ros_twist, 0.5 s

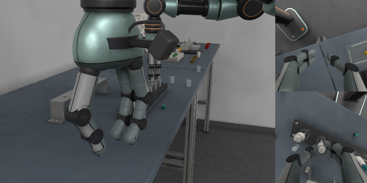R 372 -356 933, 0 -1 -100, -20 98 -1, 12, tips 0 -16 145, 12 14 146, -12 13 146. L 421 333 1013, 0 0 -100, 60 80 0, 26, tips 0 22 146, 12 -21 146, -12 -21 147. Base. Camera 374 656 1164, 5 -96 -28, -100 -5 0

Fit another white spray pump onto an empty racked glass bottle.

right_twist: {linear: {x: -0.004, y: -0.001, z: -0.001}, angular: {x: 0.00, y: -0.01, z: -2.16}}
right_gripper: {position: 0.000}
right_thumb: {thumb_x: 0.000, thumb_y: 0.000, thumb_z: 0.000}
right_index: {index_x: 0.000, index_y: 0.000, index_z: 0.000}
right_middle: {middle_x: 0.000, middle_y: 0.000, middle_z: 0.000}
left_twist: {linear: {x: 0.000, y: 0.000, z: 0.000}, angular: {x: 0.00, y: 0.00, z: 0.00}}
left_gripper: {position: 0.026}
left_thumb: {thumb_x: 0.000, thumb_y: 0.000, thumb_z: 0.000}
left_index: {index_x: 0.000, index_y: 0.000, index_z: 0.000}
left_middle: {middle_x: 0.000, middle_y: 0.000, middle_z: 0.000}
cmd_vel: {linear: {x: 0.000, y: 0.000}, angular: {z: 0.000}}
